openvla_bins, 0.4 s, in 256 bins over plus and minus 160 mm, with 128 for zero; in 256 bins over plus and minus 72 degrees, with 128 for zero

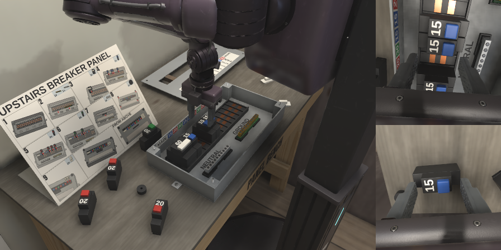R 462 -288 1357, 1 76 65, -85 -34 40, 60. L 40 -21 1012, 1 75 66, 82 37 -43, 57. Base. Camera 1572, -1 -76 -65

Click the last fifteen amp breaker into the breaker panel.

127 139 136 128 128 128 47 75 150 85 138 98 96 145 128 128 128
